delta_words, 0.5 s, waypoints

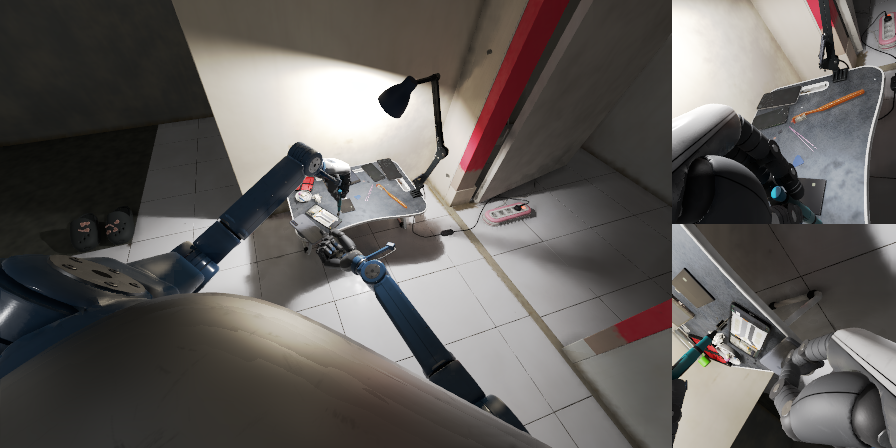R -45 752 624, -62 -38 69, -25 93 28, 0, tips 46 111 135, 41 156 173, 7 57 91, -14 54 83, -31 53 78. L 10 725 759, 6 100 2, -57 5 -82, 2, tips 21 -57 176, 34 -79 178, 9 -80 177, -14 -61 79, -32 -60 72. Camera 1116, 0 76 65, 100 0 0

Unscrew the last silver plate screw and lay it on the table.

R right 0 tipaway 0t500501500i500500500m500500500r500500500l500500500 L right 2 up 1 away 4 tipnear 1 cw 41 tipright 1 close 2t502487495i498506498m500506498r500500500l501500500
